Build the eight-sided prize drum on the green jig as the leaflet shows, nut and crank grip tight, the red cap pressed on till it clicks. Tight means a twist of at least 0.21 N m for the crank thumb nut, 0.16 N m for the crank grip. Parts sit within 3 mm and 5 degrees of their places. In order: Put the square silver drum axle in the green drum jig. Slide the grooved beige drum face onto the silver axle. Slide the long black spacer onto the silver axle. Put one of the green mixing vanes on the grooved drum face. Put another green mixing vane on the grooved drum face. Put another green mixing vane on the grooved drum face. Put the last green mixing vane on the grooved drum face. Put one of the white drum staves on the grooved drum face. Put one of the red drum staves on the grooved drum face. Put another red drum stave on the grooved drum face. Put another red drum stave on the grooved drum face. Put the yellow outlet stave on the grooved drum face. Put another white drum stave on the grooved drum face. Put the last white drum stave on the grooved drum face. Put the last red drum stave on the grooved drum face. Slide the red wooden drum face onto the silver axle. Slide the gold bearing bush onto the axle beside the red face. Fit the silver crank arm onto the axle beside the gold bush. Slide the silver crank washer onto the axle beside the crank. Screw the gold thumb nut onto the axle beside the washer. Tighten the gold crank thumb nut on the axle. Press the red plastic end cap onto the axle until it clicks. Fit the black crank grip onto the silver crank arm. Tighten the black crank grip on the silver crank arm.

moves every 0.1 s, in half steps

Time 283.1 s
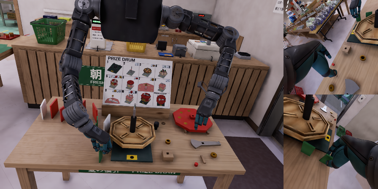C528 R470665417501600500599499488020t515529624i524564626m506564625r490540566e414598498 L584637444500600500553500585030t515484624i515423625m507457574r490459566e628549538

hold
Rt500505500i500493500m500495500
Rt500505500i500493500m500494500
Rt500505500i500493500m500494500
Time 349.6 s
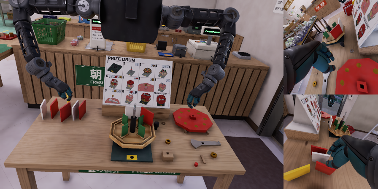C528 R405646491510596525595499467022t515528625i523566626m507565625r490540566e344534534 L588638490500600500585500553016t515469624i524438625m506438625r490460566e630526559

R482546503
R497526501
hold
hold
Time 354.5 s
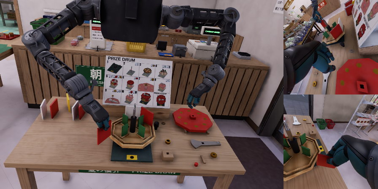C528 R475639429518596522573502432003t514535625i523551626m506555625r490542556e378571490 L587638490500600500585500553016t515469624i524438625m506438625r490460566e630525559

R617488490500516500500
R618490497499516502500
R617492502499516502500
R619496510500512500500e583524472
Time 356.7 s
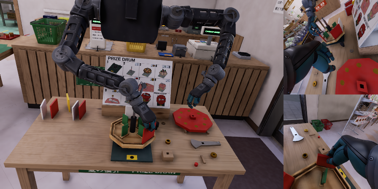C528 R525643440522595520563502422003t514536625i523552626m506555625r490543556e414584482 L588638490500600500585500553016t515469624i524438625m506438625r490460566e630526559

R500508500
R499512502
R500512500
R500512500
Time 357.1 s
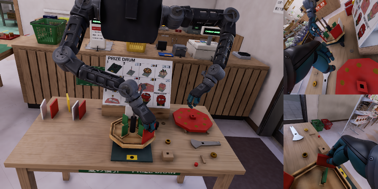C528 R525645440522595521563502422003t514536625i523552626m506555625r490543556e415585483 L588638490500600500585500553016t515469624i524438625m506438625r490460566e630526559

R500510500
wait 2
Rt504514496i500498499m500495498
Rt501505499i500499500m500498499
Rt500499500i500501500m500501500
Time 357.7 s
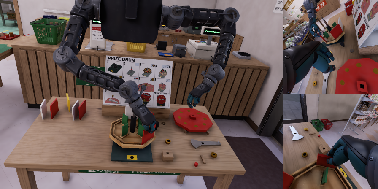C528 R525646440522595521563502422004t514535625i524552626m506556625r490543556e415585483 L588638490500600500585500553016t515469624i524438625m506438625r490460566e630526559

Rt500497500i500505501m500503500
Rt500495499i500508501m500505500
Rt501491499i500513499m500510500r500498504
Rt501493499i500516499m500507500r500499505
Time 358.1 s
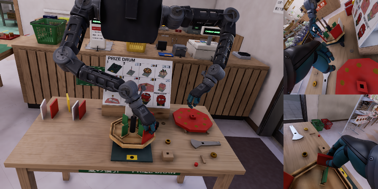C528 R525647440522595521563502422015t514529625i523557628m506561625r490543557e415585483 L588638490500600500585500553016t515469624i524438625m506438625r490460566e630526559

Rt501498500i500509498r500499505
Ri501504499r500499505
Rt500503500i501499500r500499505
R500498500r500499504
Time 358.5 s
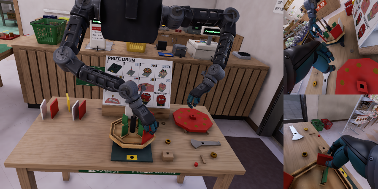C528 R525647440522595521563502422023t515528624i524566625m506565625r490541565e415585483 L588638490500600500585500553016t515469624i524438625m506438625r490460566e630526559

R500484500t500501500
R500468500
R491444504
R476428509
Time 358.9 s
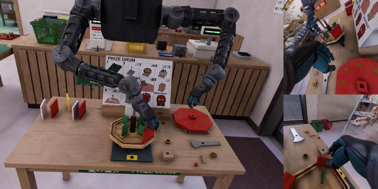C528 R523639440522595520563502422022t515528624i524565626m506565625r490540566e413584482 L588638490500600500585500553016t515469624i524438625m506438625r490460566e630526559

R448428521499494502500
R422444533498490503500e414470505
R403462543497484505500e399466515
R396474546497480505500e395464524
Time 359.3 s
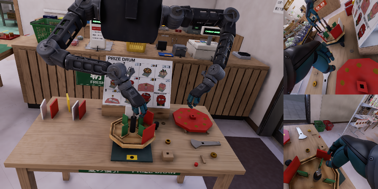C528 R510628446519596520567502426022t515528624i524565626m506565625r490540566e397579483 L588638490500600500585500553016t515469624i524438625m506438625r490460566e630525559

R394484547495478504500e396464534
R393488548495478504500
R393492548495476504500
R393494548495476504500
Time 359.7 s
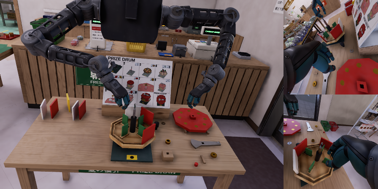C528 R488625455513597518578501437022t515528624i524565626m506565625r490540566e377571491 L588638490500600500585500553016t515469624i524438625m506438625r490460566e630526559

R391498547495478504500
R391500547495478504500
R393500548495478504500
R393500548495478504500
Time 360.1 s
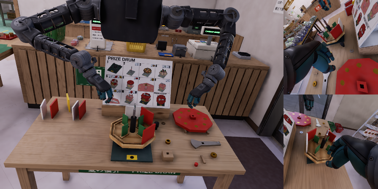C528 R463625466508599514587500451022t515528624i524565626m506565625r490540566e360560504 L588638490500600500585500553016t515469624i524438625m506438625r490460566e630526559

R393502548495478504500
R393504548494478503500
R396504546494478503500
R400506543495478501500
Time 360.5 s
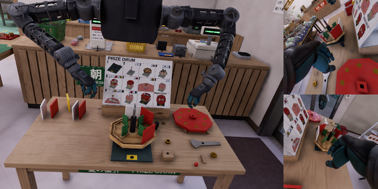C528 R441626475503599510594500465022t515528624i524565626m506565625r490540566e348546521 L588638490500600500585500553016t515469624i524438625m506438625r490460566e630526559

R408506541495480501500
R410508538495482501500
R412510539495482501500
R413510537495482501500
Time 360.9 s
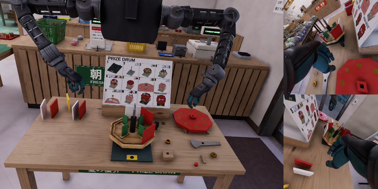C528 R423627482502600506597500477022t515528624i524565626m506565625r490540566e344534534 L588638490500600500585500553016t515469624i524438625m506438625r490460566e630526559

R415512538495482501500
R415514538495480501500
R411518541495480501500e501466545
R409522540495482501500e502474543
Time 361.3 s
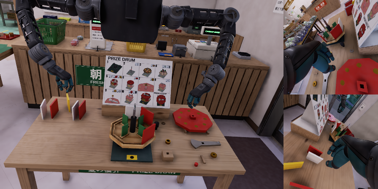C528 R405631490500600502599500490022t515528624i524565626m506565625r490540566e344525544 L588638490500600500585500553016t515469624i524438625m506438625r490460566e630526559

R407534540495484501500
R407548540496486500500
R422564533497490501500
R445574523
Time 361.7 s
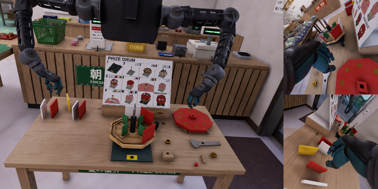C528 R388641497500600499600500498022t515528624i524565626m506565625r490540566e344523548 L587638490500600500585500553016t515469624i524438625m506438625r490460566e630526559

R471568513
R488548505
R497524501
R500508500500500500500
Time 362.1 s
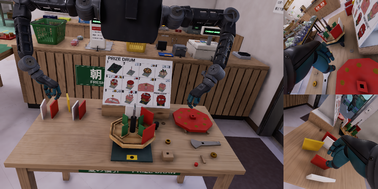C528 R385650498500600500600500498022t515528624i524565626m506565625r490540566e344529543 L588638490500600500585500553016t515469624i524438625m506438625r490460566e630526559

R500502500
R500500500
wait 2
R500510500
R500524500
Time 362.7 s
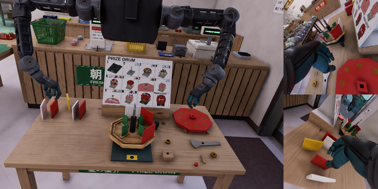C528 R385650498500600500600500498022t515528624i524565626m506565625r490540566e344529543 L588638490500600500585500553016t515469624i524438625m506438625r490460566e630526559

R499534502
R499536502
R499534502
R500528500
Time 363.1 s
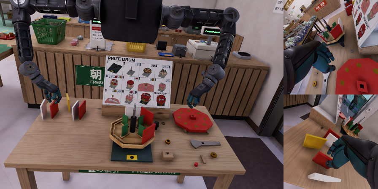C528 R385657498500600500600500498022t515528624i524565626m506565625r490540566e344533539 L588638490500600500585500553016t515469624i524438625m506438625r490460566e630526559

R500516500
hold
hold
Rt500505500i500494500m500495500
hold
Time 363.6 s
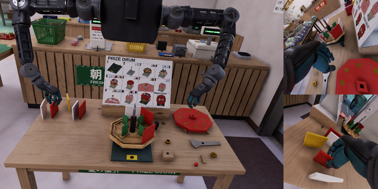C528 R385659498500600500600500498020t515529624i524564626m506564625r490540566e344535538 L588638490500600500585500553016t515469624i524438625m506438625r490460566e630526559

Rt500505500i500494500m500495500
Rt500505500i500494500m500495500
Rt500505500i500494500m500495500
Rt500505500i500494500m500495500
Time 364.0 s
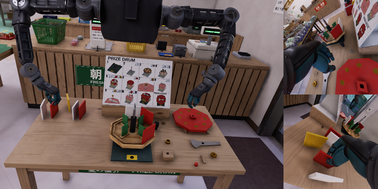C528 R385659498500600500600500498007t515535625i524557626m506557625r490540566e344535538 L588638490500600500585500553016t515469624i524438625m506438625r490460566e630526559

Rt500500499i499498499m500495500
Rt500504499i499497499m500499500
Rt501510497i499495498m500498498r500500499
Rt502516495i499493498m500496497r500500497
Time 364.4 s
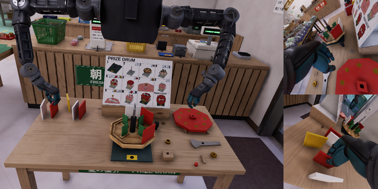C528 R385659498500600500600500498005t515535625i524555626m506555626r490540566e344535538 L588638490500600500585500553016t515469624i524438625m506438625r490460566e630526559

Rt502517494i498492497m499494496
Ri498492497m499493497r500500497
Rt501515495r500500497
hold
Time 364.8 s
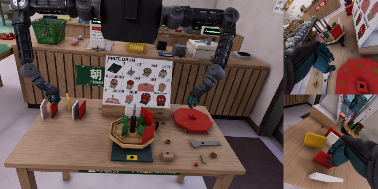C528 R385659498500600500600500498003t515537624i524555626m506556625r490541562e344535538 L588638490500600500585500553016t515469624i524438625m506438625r490460566e630526559

Rt502515495r500500497
hold
R500492500r500501497
R500476500
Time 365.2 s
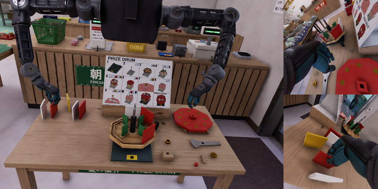C528 R385658498500600500600500498003t515537624i524554626m506556625r490541558e344534538 L588638490500600500585500553016t515469624i524438625m506438625r490460566e630526559

R503452499500494500500
R509424496500486500500i498492497r500501498
R525412494500470500500
R542418492500454500500
